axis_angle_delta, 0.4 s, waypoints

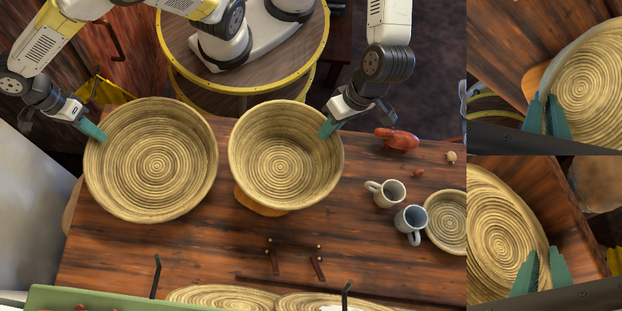R 141 -603 72, 40 22 -89, -78 -43 -46, 18. L 519 -147 134, -5 -28 -96, -18 -94 29, 7. Camera 694 -569 1022, -28 21 -93, 61 79 0

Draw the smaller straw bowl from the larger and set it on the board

right position: 0.0 0.0 -0.1; rotation: -0.86 -0.22 0.47 0.2; gripper: 0.0
left position: 0.0 0.0 -1.8; rotation: -0.96 0.28 0.00 0.9; gripper: 0.0
